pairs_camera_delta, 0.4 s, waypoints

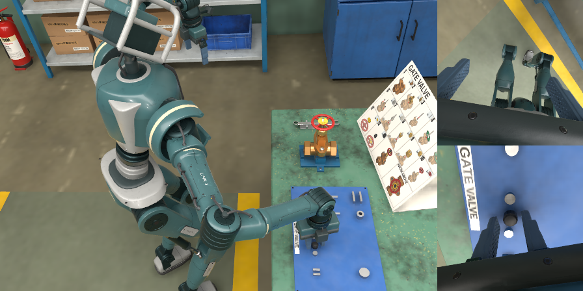R 288 291 1312, 9 69 72, 98 -20 6, 32. L -79 -332 1582, 9 68 72, 53 58 -62, 110. Base. Camera 1196, -9 -68 -72

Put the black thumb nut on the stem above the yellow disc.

R: position x=+2 y=+4 z=+4 rotation rx=-0.1 ry=-0.1 rz=-0.3 | base forward=+0 left=+0 turn_left=+0.0
